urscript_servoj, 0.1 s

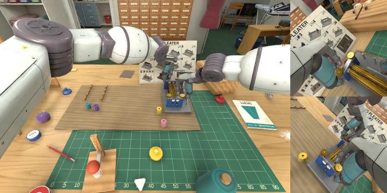R joints 122 55 -114 110 62 -46 50, 738 -206 116, 0 0 -100, 95 32 0, 33, tips 21 31 153, 34 84 154, 9 85 154. L joints 117 9 -111 64 86 -41 31, 911 -138 120, -1 0 -100, -85 52 1, 32, tips 22 -32 153, 33 -85 154, 9 -84 154. Torso joints 491. Base. Head 0 41. Camera 193 0 584, 75 0 -66, 0 -100 0
servoj([2.1353, 0.9576, -1.9835, 1.9194, 1.0886, -0.8083, 0.8718]) # right
rq_move(184) # right
set_thumb([0.021, 0.031, 0.153]) # right
set_index([0.034, 0.084, 0.154]) # right
set_middle([0.009, 0.085, 0.154]) # right
servoj([2.0470, 0.1584, -1.9407, 1.1147, 1.4998, -0.7194, 0.5370]) # left
rq_move(187) # left
set_thumb([0.022, -0.032, 0.153]) # left
set_index([0.033, -0.085, 0.154]) # left
set_middle([0.009, -0.084, 0.154]) # left
set_torso([0.491])
set_base([0.000, 0.000, 0.0000])
set_head([-0.0001, 0.7223])

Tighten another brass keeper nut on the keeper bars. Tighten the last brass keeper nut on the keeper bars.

servoj([2.1306, 0.9565, -1.9848, 1.9165, 1.0836, -0.8047, 0.8741]) # right
rq_move(181) # right
set_thumb([0.021, 0.030, 0.153]) # right
set_index([0.033, 0.086, 0.155]) # right
set_middle([0.009, 0.084, 0.154]) # right
servoj([2.0290, 0.1359, -1.9009, 1.1533, 1.2229, -0.8933, 1.0083]) # left
rq_move(190) # left
set_thumb([0.022, -0.033, 0.153]) # left
set_index([0.033, -0.084, 0.154]) # left
set_middle([0.009, -0.083, 0.154]) # left
set_base([0.000, 0.000, -0.0001])
set_head([-0.0001, 0.7244])
